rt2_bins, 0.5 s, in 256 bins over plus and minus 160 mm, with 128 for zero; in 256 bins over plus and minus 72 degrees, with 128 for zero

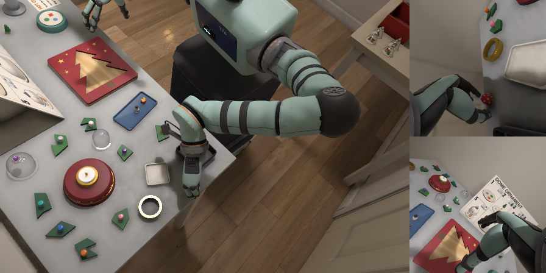R 459 -111 198, 0 0 -100, 100 0 0, 81, tips 13 -10 103, 18 89 104, 3 90 105. L 496 324 22, -24 25 -94, -73 -69 0, 20, tips 13 -17 105, 13 -62 105, 5 -37 63. Base. Camera 754 443 725, -45 -26 -85, -74 64 20

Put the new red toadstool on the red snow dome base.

0 128 128 128 128 128 128 0 128 128 128 128 128 128 128 128 128 125 130 122 128 128 128 193 128 128 128 128 128 128 128 128 128 128 128 128
